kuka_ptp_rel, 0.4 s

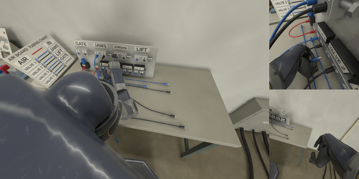R joints 85 85 -44 61 119 -109 -33, 381 -474 1271, 1 45 -90, 82 51 26, 10, tips 17 29 106, 18 64 108, 6 44 74, -10 40 66, -21 39 59. L joints 33 37 38 67 -37 -63 77, 370 701 897, 47 19 -86, 63 -76 17, 2, tips 17 -34 106, 18 -58 108, 7 -46 62, -10 -43 56, -22 -42 50. Torso joints 659. Base. Head 50 50. Camera 82 58 1516, 41 49 -77, 77 -64 0

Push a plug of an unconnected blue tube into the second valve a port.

R: GRIP(9.4)
L: GRIP(0.0)
L: SET_middle({middle_x 0.0, middle_y 0.8, middle_z 1.8})
